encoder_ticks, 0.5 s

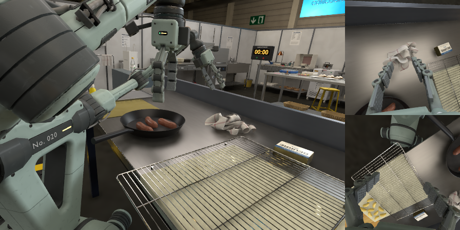R joints 126 8 -73 79 -56 115 -96, 405 52 1160, 0 0 -100, 0 100 0, 116. L joints -44 102 84 88 -93 99 54, 532 538 1117, 53 10 -84, 64 -70 32, 55. Torso joints 280. Camera 510 -400 1268, -18 93 -32, 98 20 5
3484,2144,1218,2944,1416,3359,955,116,1549,3212,3004,3046,990,3173,2668,55,280

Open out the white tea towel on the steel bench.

3484,2144,1218,2945,1416,3359,955,116,1544,3230,2945,3155,903,3251,2662,55,280
